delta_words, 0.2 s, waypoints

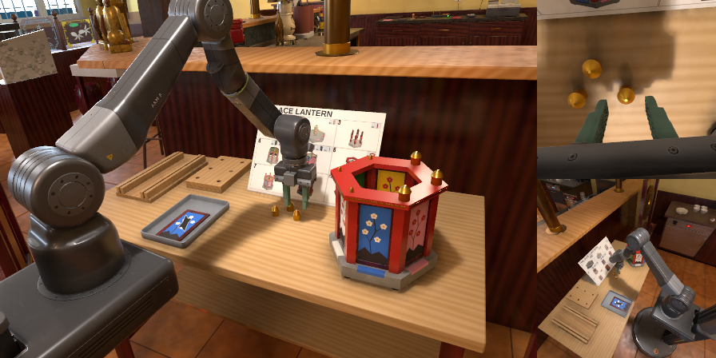R 45 554 965, 0 100 0, 89 0 -45, 44. Base. Camera 610, -3 44 90, 100 7 0

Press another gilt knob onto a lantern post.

R right 1 down 19 away 1 B500500500
